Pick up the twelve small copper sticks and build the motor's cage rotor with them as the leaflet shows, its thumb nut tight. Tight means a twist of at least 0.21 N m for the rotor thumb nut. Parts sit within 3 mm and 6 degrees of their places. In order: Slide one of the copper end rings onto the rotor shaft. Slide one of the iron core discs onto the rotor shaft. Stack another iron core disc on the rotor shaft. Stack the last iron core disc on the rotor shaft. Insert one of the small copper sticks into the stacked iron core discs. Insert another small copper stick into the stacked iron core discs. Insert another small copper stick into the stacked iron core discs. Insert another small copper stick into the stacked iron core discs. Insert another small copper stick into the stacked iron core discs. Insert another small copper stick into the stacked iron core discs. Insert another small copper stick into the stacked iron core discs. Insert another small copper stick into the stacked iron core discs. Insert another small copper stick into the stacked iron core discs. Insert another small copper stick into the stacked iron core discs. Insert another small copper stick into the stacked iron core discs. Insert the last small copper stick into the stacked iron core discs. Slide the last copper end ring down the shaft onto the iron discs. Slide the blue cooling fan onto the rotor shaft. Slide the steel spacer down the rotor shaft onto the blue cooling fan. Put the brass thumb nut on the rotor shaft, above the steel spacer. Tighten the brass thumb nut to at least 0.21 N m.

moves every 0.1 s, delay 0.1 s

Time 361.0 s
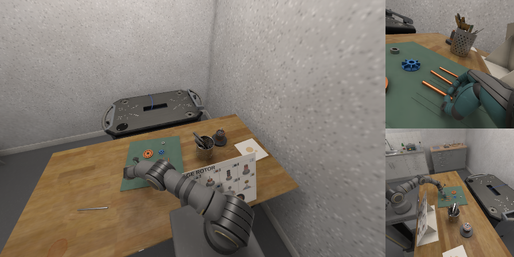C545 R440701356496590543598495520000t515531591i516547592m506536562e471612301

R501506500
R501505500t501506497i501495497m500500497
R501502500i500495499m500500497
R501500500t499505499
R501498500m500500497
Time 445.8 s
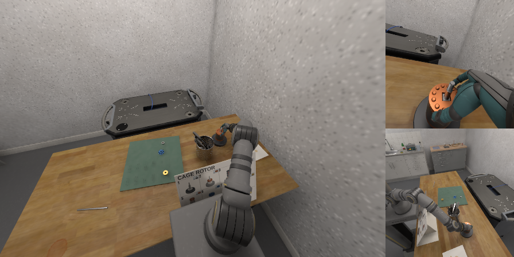C545 R549675422454589506513499599043t514503605i512579606m506538552e546590333

hold
R500501500t501519499i501481500
Rt500506500i500494501
Rt500499500i500501500
Rt500499500i500501500
Rt500498500i500502500
Rt500498500i500502500
Rt500494500i500505499m500500502
Rt499490499i500506499m500499505
Ri501506499m500498506
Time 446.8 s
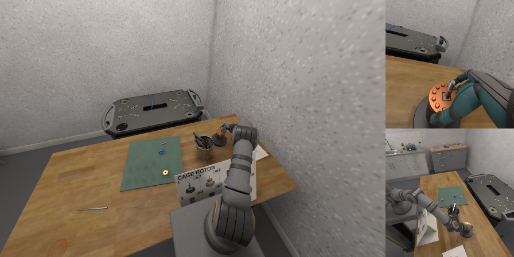C545 R549676422454589506513499599052t514496604i512584605m506538553e546590333

Rm500499506
Rm500500505
hold
R500498500m499501502
R500491500e503494497
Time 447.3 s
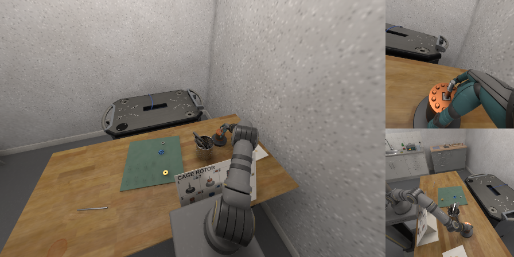C545 R549676422454589506513499599060t513490603i513587604m506536561e546590333

R500482500m500500501
R500470500
R499462500
R499461500
R499465499
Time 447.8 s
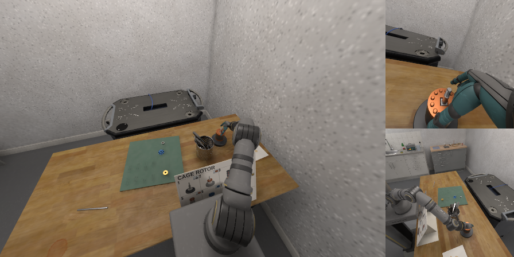C545 R549667422454589507513499599060t513489603i513587604m505537562e545584331

R500476500
R500486500
hold
hold
hold
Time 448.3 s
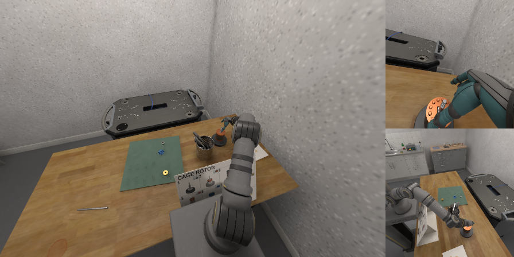C545 R549660422454589507513499599060t513489603i513587604m505537562e544581330

hold
R492496501504498502500t500505501i500494501
R482493502509497503500t500511501i500489501
R469488504515495505500t500512501i500488500
R459484505519494507500t500512500
R451482505522493508500t500504500i500502499
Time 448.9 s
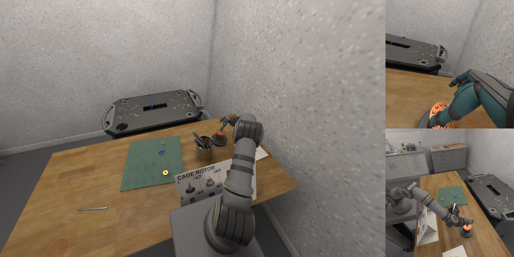C545 R544658422451586513510491599043t513500605i513575606m505537562e545579328

R445480505524493509500t500513500i500491500m500500498
R439479504525494510500t500502500i500497500m499500500
R435477502525495510500t500509500i500489500m500500499
R431476497524497510500t500497500i500503500m500500501
R428476493522500509500
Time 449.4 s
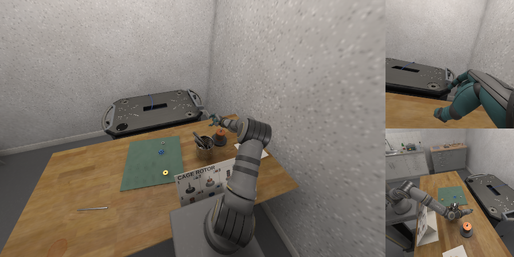C545 R522650424439572533505462592030t513510605i513568605m505537561e547577326

R426479486517503507500
R425483481512507506500
R425493475506510503500
R426502472500512501500
R428514470495513498500
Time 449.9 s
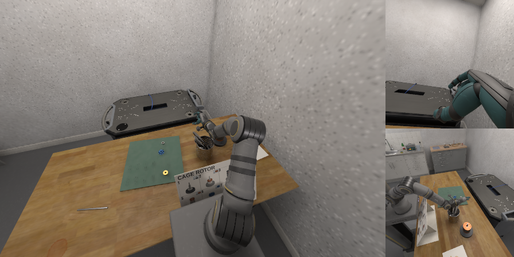C545 R493642418435559549514446583036t513506605i513573605m505537562e537572325

R431524468490513496500
R435533468486512494500
R439540468482510493500
R443546469479507492500
R445550470477505491500
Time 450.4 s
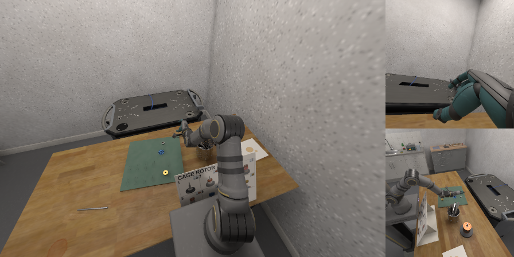C545 R470655402448569550525457587036t513506605i513573605m505537562e520574320

R448552471476502491500
R451554472475500491500
R455554473475499492500
R460552476476498493500e466526502
R467545480479498494500e471525502
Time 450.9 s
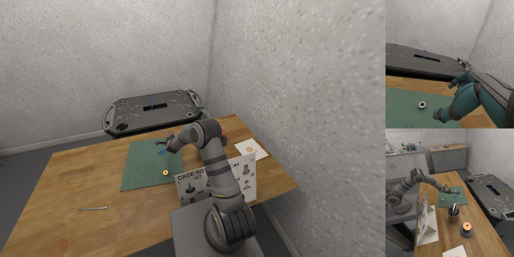C545 R452675391458587526524483596036t513506605i513573605m505537562e505581321

R474535484483498495500e478521501
R483522490489499497500
R491512494
hold
hold
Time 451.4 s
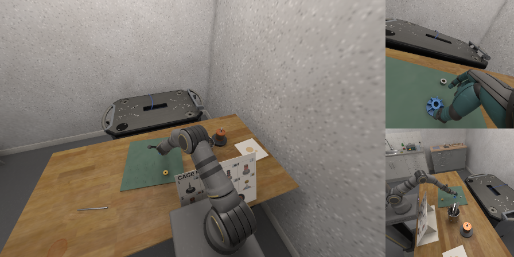C545 R444687385462592509521499598036t513506605i513573605m505537562e499587321

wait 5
R502499500
hold
hold
hold
hold
R497507502
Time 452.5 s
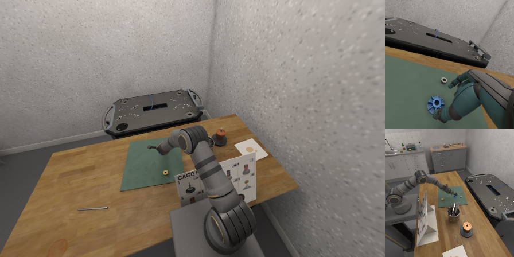C545 R444687385462592509521499598036t513506605i513573605m505537562e499587321

R494515503500499500500
R492524503
R494527502
R497525501
R499520501
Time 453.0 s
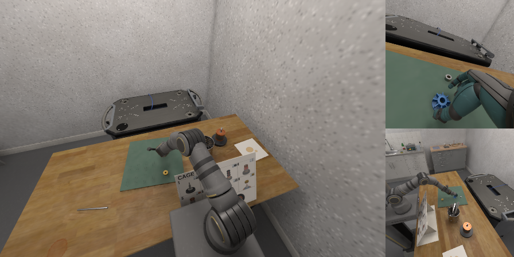C545 R441695386462592509521499598036t513506605i513573605m505537562e497594323

hold
R500506500
hold
R501501500
hold
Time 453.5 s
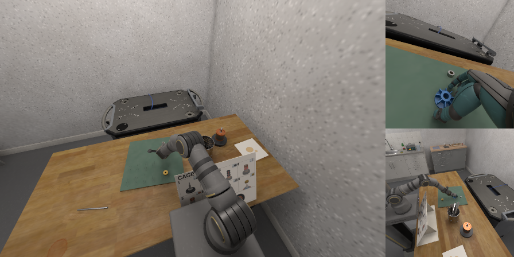C545 R441698386462592509521499598036t513506605i513573605m505537562e496596323

hold
Rt500502500i500498500
Rt500505500i500495500
hold
Ri499495500
Rt499504500i499495500
Ri500495500
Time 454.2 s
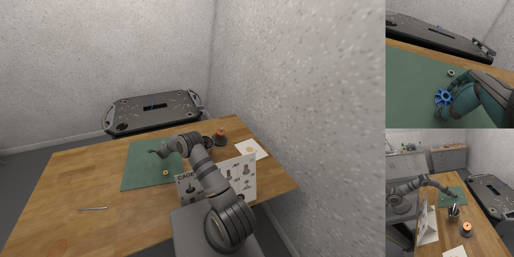C545 R441698386462592509521499598029t513511605i513567605m505537562e496597324

Rt499504500i500495500
Rt500504500i500494500
Rt500504500i500494500
Rt500505500i500494500
Rt500505500i500494500
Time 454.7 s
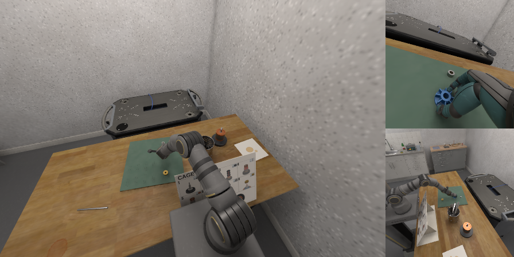C545 R441698386462592509521499598019t513516605i513559606m505537562e496597324

Rt500505500i500496500
Rt500505500i500499500
hold
Rt500506498i501492498
Rt501511497i502486496m500500498
Rt501515496i502482495m500500497
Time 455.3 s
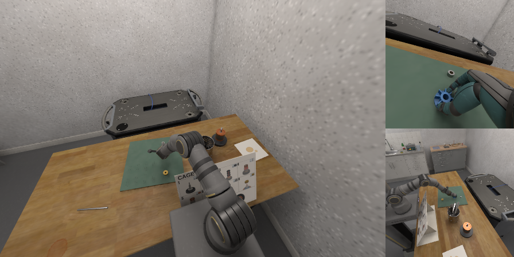C545 R441698386462592509521499598016t513519605i513558606m505537562e496597324

hold
Rm500500497
Ri503483495m500500497
hold
hold
R500496500m500500497
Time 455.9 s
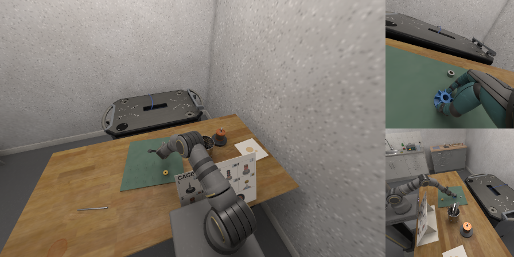C545 R441698386462592509521499598016t513518605i513557606m505537557e496597324

R500491500
R500482500
R502473500m500501498
R511461502504501502500
R523453504509502504500
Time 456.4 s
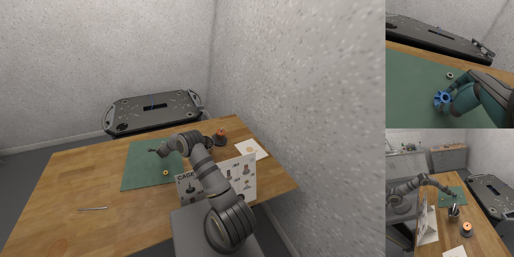C545 R441693386462592509521499598016t513518605i513557606m506537554e498591322

R537449507516504506500
R547448510521504508500
R553449512523504510500e543469498
R556450514524503511500
R558451517523501511500
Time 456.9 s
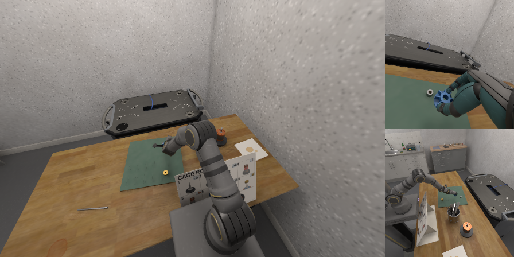C545 R456674390456584530526480594016t513518605i513557606m505538553e511577321

R560452520522498510500
R561455525520495509500
R562457530518493508500
R563461534516491507500
R565465536513489506500
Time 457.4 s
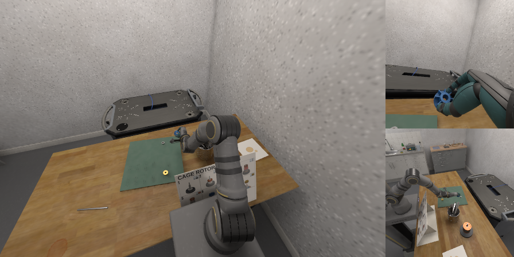C545 R478656399445567549527458587016t513518605i513556606m506538553e527572319

R568472536510487504500
R571480534506487502500
R574492530500488499500
R576502527495489496500
R578510521490492492500
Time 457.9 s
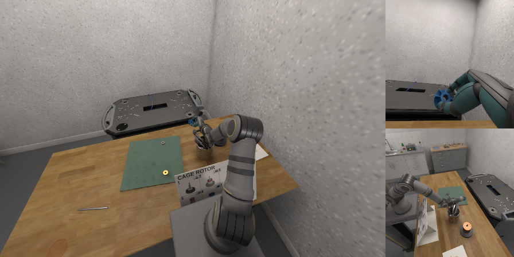C545 R501645417434560545514451586010t513522604i513552605m506538553e543573325

R578515517485495490500
R577517512482499488500
R575518509479503487500
R571517506478506486500
R567515504477507485500
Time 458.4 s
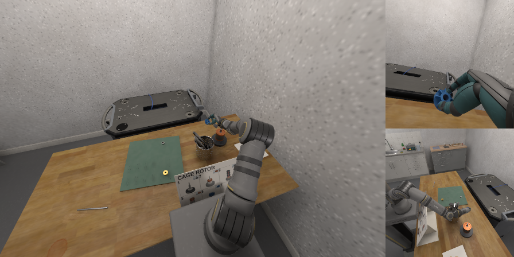C545 R530651423441576528504468595010t513522604i513552605m506538553e549577325

R561513503478508485500
R556512502479508486500
R546511501482508488500
R536508501486507490500
R522505500
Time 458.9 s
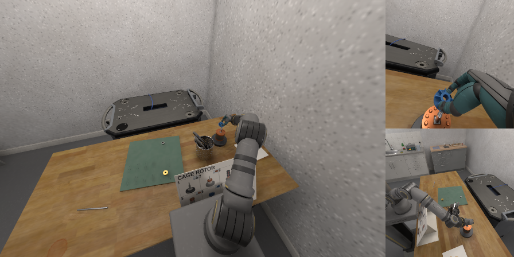C545 R552657424458590511510493599010t513522604i513552605m506538553e545581329

R512502500495503496500
hold
hold
hold
hold
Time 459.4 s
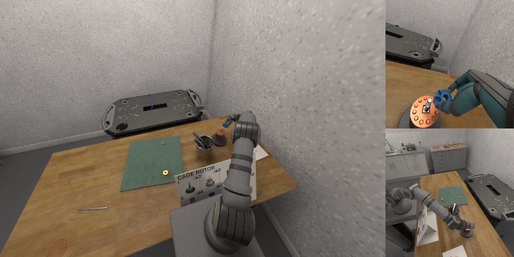C545 R557658424462592506513499599010t513522604i513552605m506538553e544582330

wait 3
R499500500
hold
hold
R494501500499499498500
R489502499497499495500
R485503499496499493500
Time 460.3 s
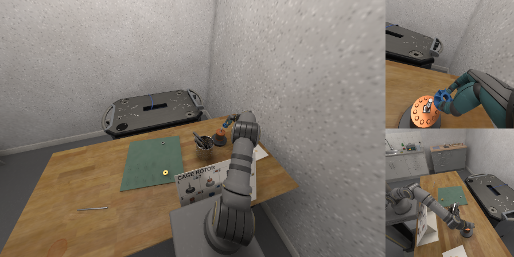C545 R555658423464593505513499599010t513522604i513552605m506538553e543582330

R483503498496500492500
R484504498496500492500
R486506498496500493500
R491507499
R495509499
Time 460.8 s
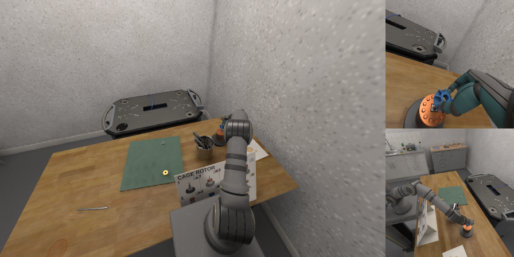C545 R550660423473596501513503599010t513522604i513552605m506538553e536580331

R498511500
R499512500
R500510500
hold
hold
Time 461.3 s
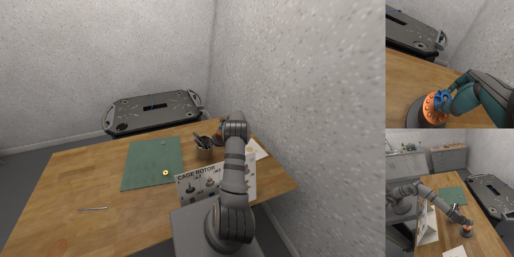C545 R550664422474596500513503599010t513522604i513552605m506538553e536582332

hold
hold
R500503500500500499500
R500506500501501498500t502513497i502487496
R500509500
R500508500
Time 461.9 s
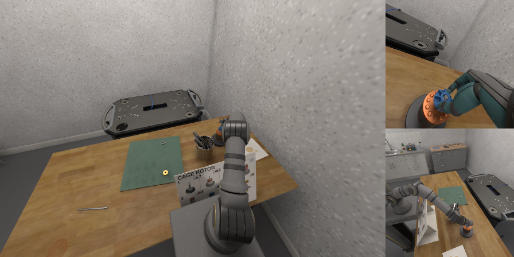C545 R550666422475597501513503599010t513522604i514552605m506538553e536582332

R500506500
hold
hold
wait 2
R500506500
R500511500
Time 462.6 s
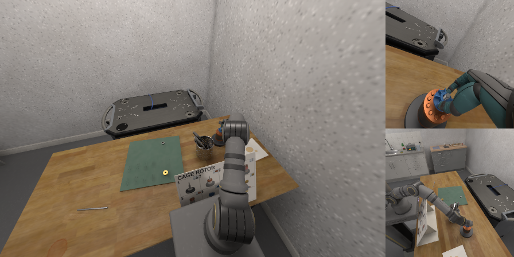C545 R550667422475597501514502599010t513522604i514552605m506538553e536583332

R500514500
R500513500501500501500
R500509500
hold
R500502500500500500500
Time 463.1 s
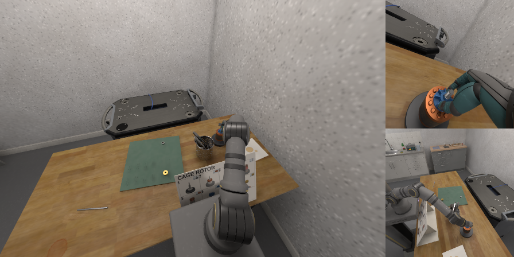C545 R550672422475597502514502599010t513522604i514552605m506538553e537585333

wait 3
Rt501510498i501490497
Rt500503499i500497499
Rt500499500i500501500
Rt500499500i500501500
Rt500498500i500502500
Rt500497500i500503500
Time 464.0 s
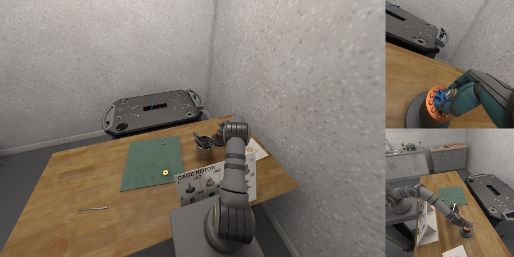C545 R550672423475597502513502599012t513521604i514554605m506538553e537585333

Rt500494500i500508500m500500501
Rt500491500i499511500m500499505
Rt500492500i499512500m500500505
Rt500497500i499508500m500500505
R500499500m500500505
R500493500t500503500i500499500
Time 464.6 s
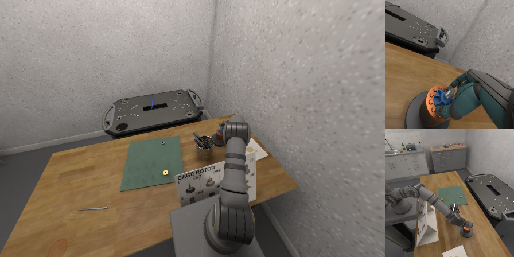C545 R550672423475597502514502599026t513513604i513566605m505537558e537586333

R500486500i500497500
R500476500m500500501
R500470500m500500501e497484493
R499468500
R500472500
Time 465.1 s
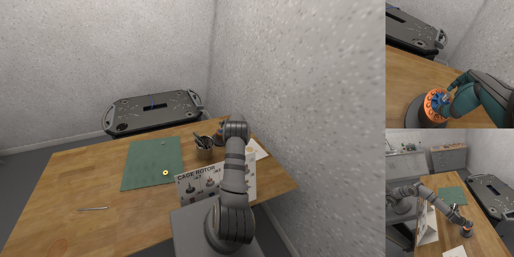C545 R550666422475597502513502599022t513515604i513564605m505537562e536581331

R500481500
R500489500
hold
hold
hold
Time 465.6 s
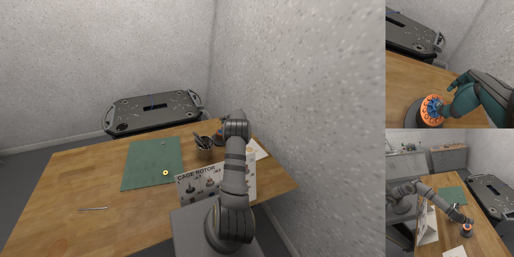C545 R550660422475597502514502599022t513515604i513564605m505537562e535579330

R492496498503497501500
R484492496506494503500
R472486493511489505500
R462482490514486506500
R453478488517484507500
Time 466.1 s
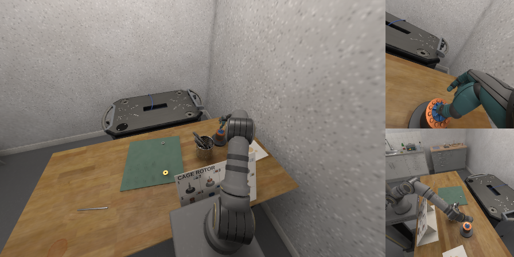C545 R543657421471595508505494600022t513515604i513564605m505537562e538575327

R446477486518483508500
R441476483519484509500
R435477482519484510500
R431478480519487511500
R429481479518490512500
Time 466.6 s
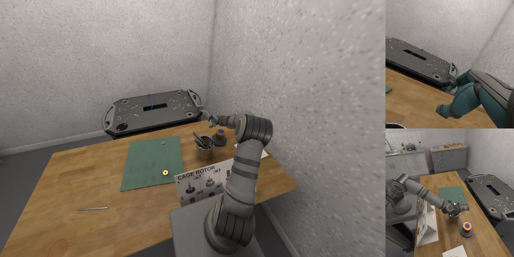C545 R520648415457587522487470594022t513515604i513563605m505537562e543567320

R427485478516495512500
R426488477513499512500
R425493478510504511500
R425499479508507511500
R425508483505510508500
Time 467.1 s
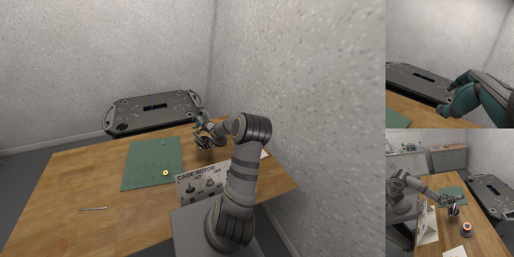C545 R492643407443575535492452587022t513515604i513563605m505537562e536564318

R426517488503513506500
R429528495499515502500
R432537501496517498500
R437545507492518495500
R441551512489518493500
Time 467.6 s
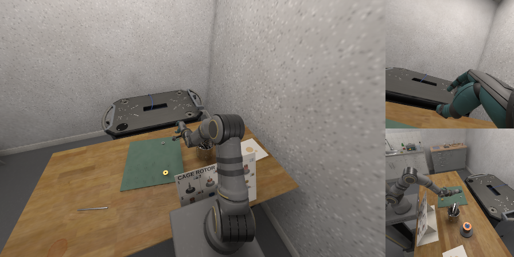C545 R467654400449573546510452587022t513515604i513563605m505537562e519572319

R446555514485517492500
R451557515482516492500e448548510
R458555512478513494500
R464551510476510497500
R473543507475507500500
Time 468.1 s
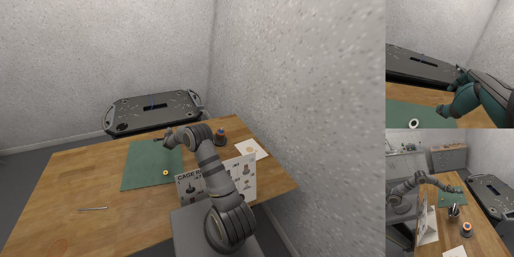C545 R450676405465587535525472593022t513515604i513563605m505537562e501589323

R480536505476505503500
R487527502479503504500
R492520501483501504500
R497512500489500503500
hold
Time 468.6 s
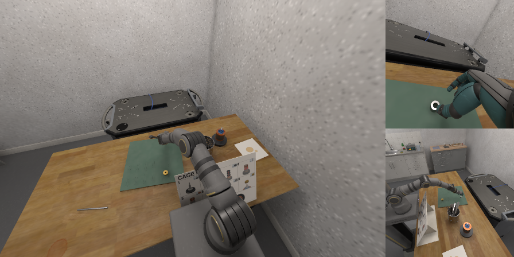C545 R444687405463592513529498596022t513515604i513563605m505537562e499600326

hold
hold
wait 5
R501499501
hold
hold
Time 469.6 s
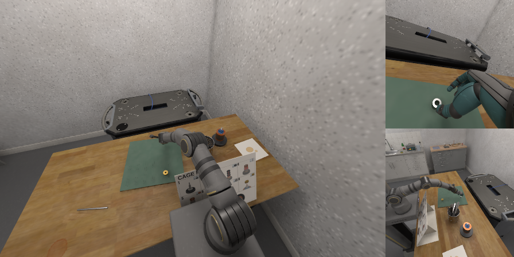C545 R444687405463592511529500596022t513515604i513563605m505537562e500601327

R501499500
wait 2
R497507501
R494515502
R492524503
R494527503
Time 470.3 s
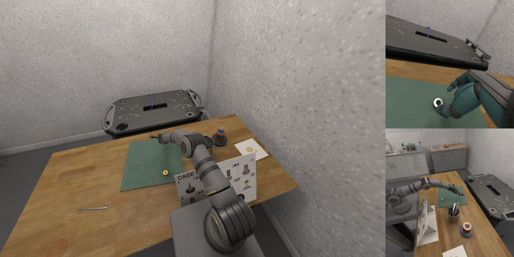C545 R442691406463592511529500596022t513515604i513563605m505537562e499604327

R497525502
R499520501
R500513500
hold
hold
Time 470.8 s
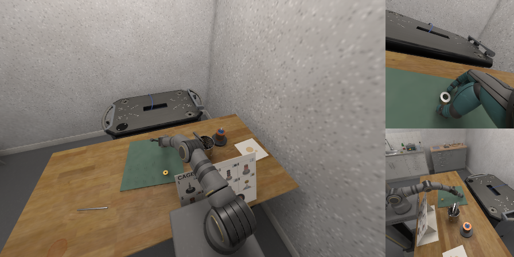C545 R442698406463592511529500596022t513515604i513563605m505537562e497612327

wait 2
Rt500502500i500498500
Rt500505500i500496500
Ri500496500
Rt500505500i500496500
Rt500504500i500496500
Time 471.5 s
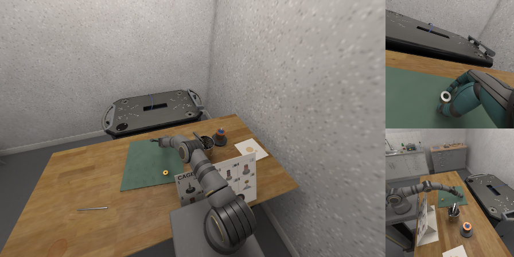C545 R442698406463592511529500596017t513519605i513560605m506537562e497612327

Rt500504500i500496500
Rt500505500i500496500
Ri500496500
Rt499505500i500496500
Rt499503499i500498499
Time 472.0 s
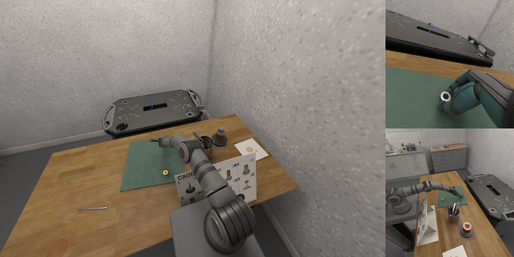C545 R442698406463592511529500596010t513523605i513555606m506537562e497612327

Rt500508498i501493498m500500498
Rt501512496i502488496m500500497
Rt501513496i502487496
Rt500509498i501491498m500500497
Rt500505499i501494499m500500497
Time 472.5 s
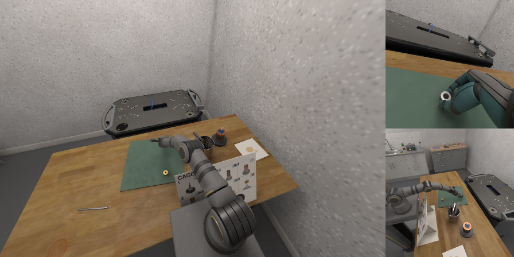C545 R442698406463592511529500596008t513525604i513555605m506537559e497612327

hold
Rm500500497
hold
hold
R500496500
R500491500
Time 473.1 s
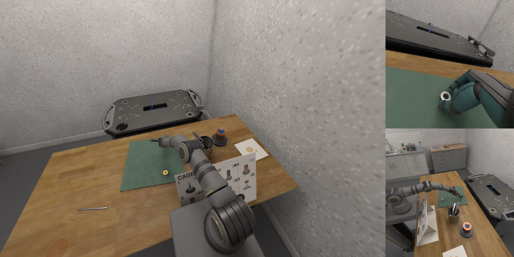C545 R442698406463592511529500596009t513524605i513555605m506537555e497612327

R501482500
R502473500
R506463500505502499500
R510455499510505499500
R517452498516508498500
